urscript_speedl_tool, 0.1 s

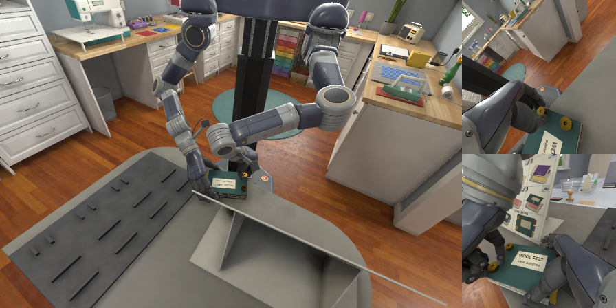R -5 573 457, 69 72 -9, -7 -6 -100, 96, tips 13 -15 121, 21 116 118, 2 93 125, -12 117 116, -28 114 95. L 91 554 487, 0 100 0, -72 0 -70, 16, tips 16 -29 124, 24 -59 125, 6 -61 125, -10 -43 56, -22 -41 51. Base. Camera 597, 5 69 73, 100 -7 0

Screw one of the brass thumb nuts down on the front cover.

speedl(in_tool([0.000, 0.000, 0.000, 0.00, 0.00, 0.00]), a=5) # right
rq_move(18) # right
set_thumb([0.000, 0.000, 0.000]) # right
set_index([0.000, 0.000, 0.000]) # right
set_middle([0.000, 0.000, 0.000]) # right
set_ring([0.000, 0.000, 0.000]) # right
set_little([0.000, 0.000, 0.000]) # right
speedl(in_tool([-0.010, 0.005, 0.000, 0.00, 0.01, -1.84]), a=5) # left
rq_move(200) # left
set_thumb([0.001, 0.019, 0.003]) # left
set_index([0.009, -0.015, 0.001]) # left
set_middle([0.000, -0.015, 0.002]) # left
set_ring([0.000, 0.000, 0.000]) # left
set_little([0.000, 0.000, 0.000]) # left
set_base([0.000, 0.000, 0.00])
